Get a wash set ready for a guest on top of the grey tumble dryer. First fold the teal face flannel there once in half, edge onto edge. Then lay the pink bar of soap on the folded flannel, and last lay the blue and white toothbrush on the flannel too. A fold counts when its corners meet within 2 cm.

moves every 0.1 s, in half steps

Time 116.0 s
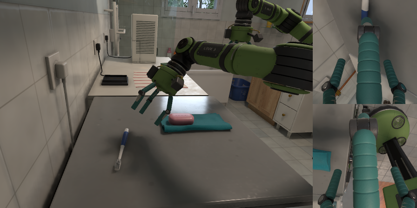C524 R586540463500600500560500580102e648496494 L493565378448576461558565549079e567519346

L431510450508462487500
L437510455507466489500
L446508462507470491500
L459506471505476492500
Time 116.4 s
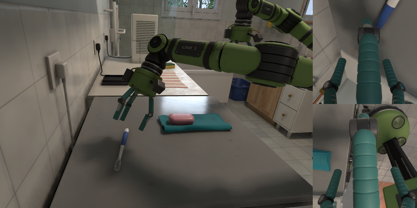C524 R586540463500600500560500580102e648496494 L482566370463582455551558564077e563521359

L476504481
hold
hold
hold
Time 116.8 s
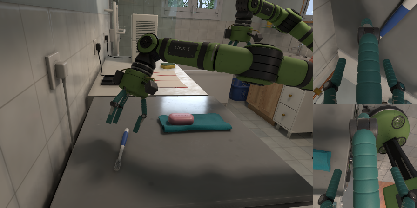C524 R586540463500600500560500580102e648496494 L479567367468583454548556568077e562523367

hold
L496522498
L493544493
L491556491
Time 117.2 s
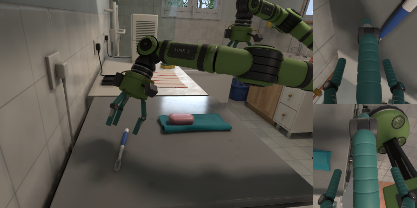C524 R586540463500600500560500580102e648496494 L479570367468583454548556567077e562524367

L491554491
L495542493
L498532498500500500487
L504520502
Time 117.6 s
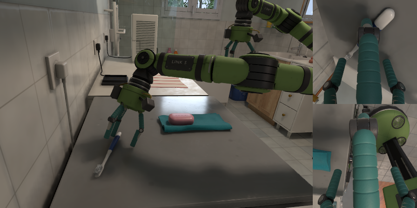C524 R586540463500600500560500580102e648496494 L478577366468583454548556567077e561528367

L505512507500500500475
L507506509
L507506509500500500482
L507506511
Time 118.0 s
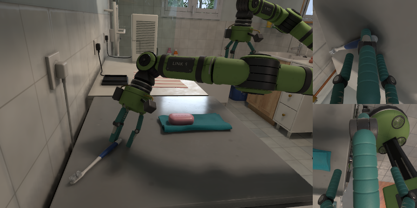C524 R586540463500600500560500580102e648496494 L479579367467582454548557567039e561529366

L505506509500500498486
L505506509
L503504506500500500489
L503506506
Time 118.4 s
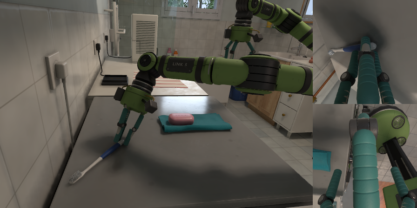C524 R586540463500600500560500580102e648496494 L479580368467583454548556567022e561529365

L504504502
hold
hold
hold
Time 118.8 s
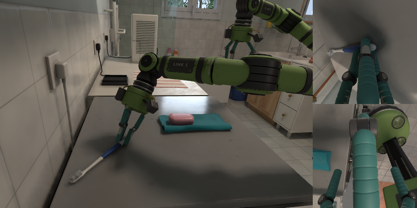C524 R586540463500600500560500580102e648496494 L480580369467582454548557567017e561528365

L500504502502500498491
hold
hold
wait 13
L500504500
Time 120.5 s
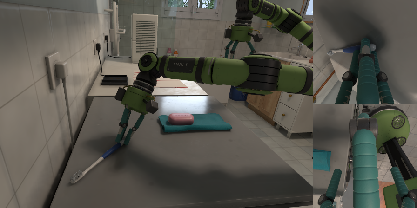C524 R586540463500600500560500580102e648496494 L480580369467583454548556567016e561529365

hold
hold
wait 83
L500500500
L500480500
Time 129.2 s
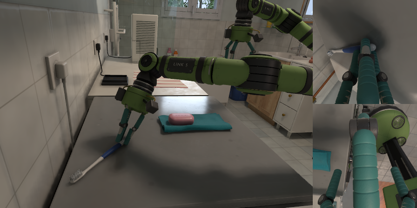C524 R586540463500600500560500580102e648496494 L480580369467583454548556567016e561528365

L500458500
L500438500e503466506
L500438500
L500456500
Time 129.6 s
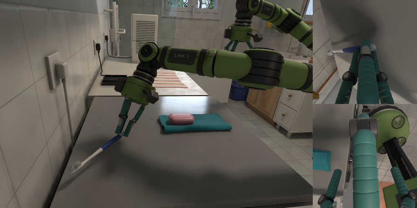C524 R586540463500600500560500580102e648496494 L480572369467583455548556568016e562524365

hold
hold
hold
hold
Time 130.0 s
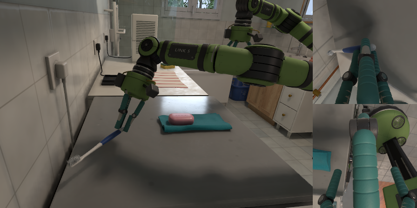C524 R586540463500600500560500580102e648496494 L480569369468583454548556568016e562523366

hold
hold
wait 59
L527490515
L555478532
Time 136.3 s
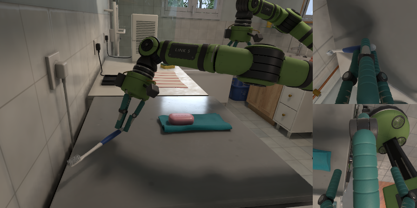C524 R586540463500600500560500580102e648496494 L480569369468583454548556568016e562523365

L580470545
L587470548
L585476548500508498500
L581484547498518498500
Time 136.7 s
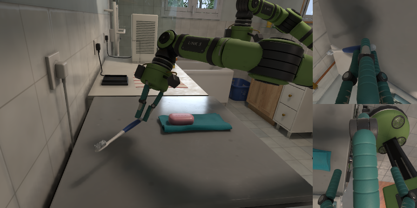C524 R586540463500600500560500580102e648496494 L494564377466583455549556567016e564518355

L585492550498530498500e518488450
L593496555500538498500e518490450
L600498557500544498500e517492454
L604498560500546498500
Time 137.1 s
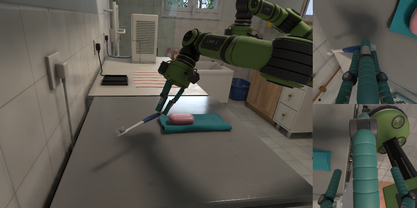C524 R586540463500600500560500580102e648496494 L509563386458582463561557555016e567517347

L606500562500546498500
L604500564500546498500
L604500564500546498500
L606500564500548498500
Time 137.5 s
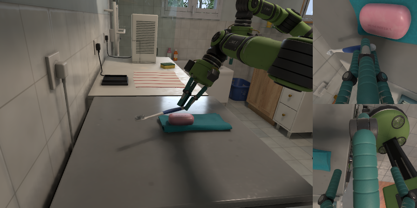C524 R586540463500600500560500580102e648496494 L527563397449582475574557537016e569517342

L606500564500548498500e503482506
L604500562498548498500e501480512
L596500559498546498500e498482516
L587504552500544498500e498488516
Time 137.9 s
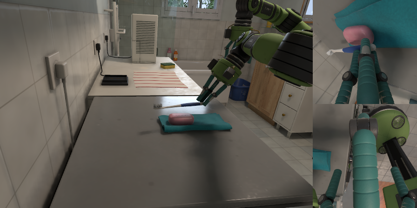C524 R586540463500600500560500580102e648496494 L545562408444582490581557514016e569514344

L570514542500532498500
L555526532
L540540525
L528546519500502500500
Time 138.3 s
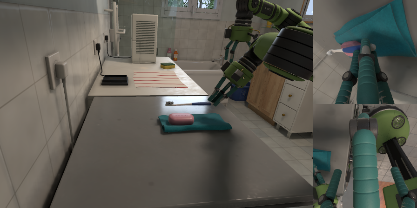C524 R586540463500600500560500580102e648496494 L555566414444583498583556503016e568513348

L517536510
hold
hold
hold
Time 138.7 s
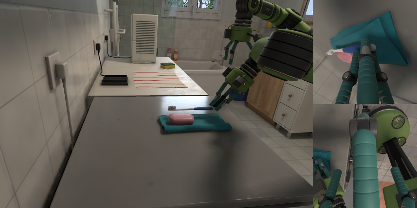C524 R586540463500600500560500580102e648496494 L558570415444583498583556503016e567514351

hold
L500500502
hold
hold
hold
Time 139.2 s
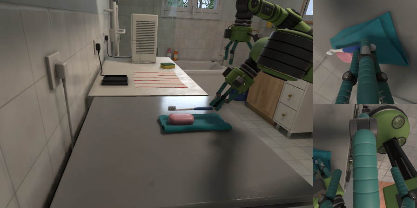C524 R586540463500600500560500580102e648496494 L558571415444583498583556502016e567514351

hold
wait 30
L500516500
L500532502
L500542502
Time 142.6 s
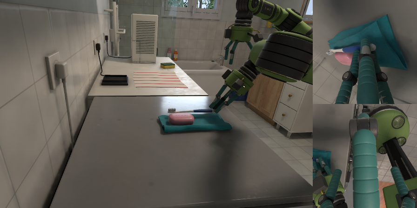C524 R586540463500600500560500580102e648496494 L558574415444583498583556502016e566515351

L500536502
L500522500
L500510498500500500510
L500500500500500500508
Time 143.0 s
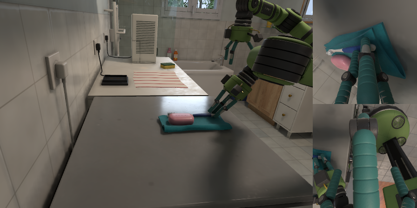C524 R586540463500600500560500580102e648496494 L558577415444583498583556502024e565517352

L500496500500500500516
L500494500
L500492500
hold
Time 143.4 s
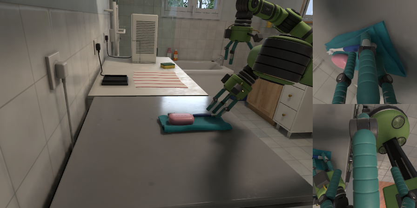C524 R586540463500600500560500580102e648496494 L558576416444583498583556502035e566517352

hold
hold
hold
hold
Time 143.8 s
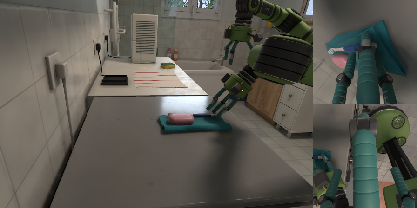C524 R586540463500600500560500580102e648496494 L558576416444583498583556502035e566517352

hold
L504472500500500500504
L506442501500500498514e511468491
L509414495501500494500
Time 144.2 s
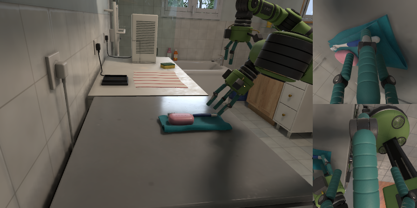C524 R586540463500600500560500580102e648496494 L558571416444583498583556502049e566515352

L506404487501500488524
L503400476500500480500
L496400465501500470529
L494400459500500464500
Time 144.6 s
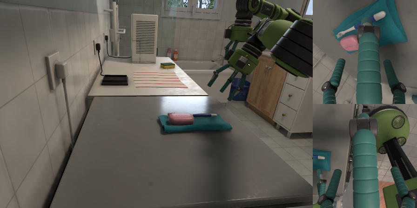C524 R586540463500600500560500580102e648496494 L558553411455589499589545503087e570510345

L495400457500500462522
L496410461502500466500
L498424468501500472500e514484485
L498452480500500482500
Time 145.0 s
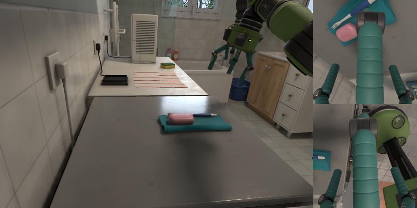C524 R586540463500600500560500580102e648496494 L558538405474596500596526503102e573508340

hold
hold
hold
hold
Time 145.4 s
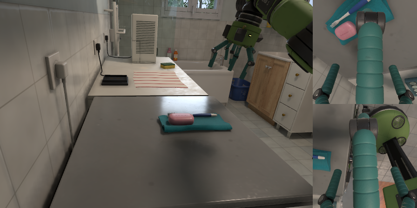C524 R586540463500600500560500580102e648496494 L558537404476597500597524503102e574507340

hold
hold
hold
hold
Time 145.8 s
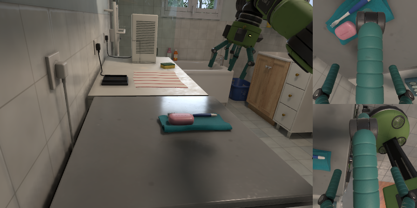C524 R586540463500600500560500580102e648496494 L558537404476597499597524503102e574507340

hold
hold
hold
hold
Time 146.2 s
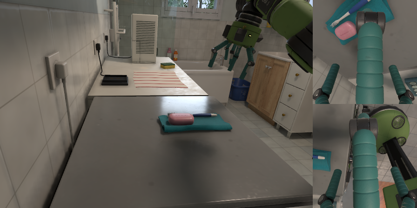C524 R586540463500600500560500580102e648496494 L558537404476597499597524503102e574507340

done
